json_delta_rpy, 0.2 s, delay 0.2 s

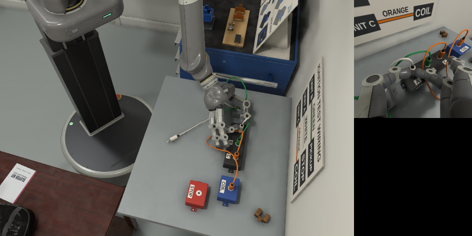R 697 262 59, 84 8 -54, 7 -100 -4, 6, tips 0 -16 160, 30 94 177, 0 13 161, -30 95 177. Base. Camera 1028 -248 976, -45 32 -83, 61 79 -2

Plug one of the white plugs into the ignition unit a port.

{"arm": {"position": {"x": 0.5, "y": 0.0, "z": -5.5}, "grip": 0.00}}
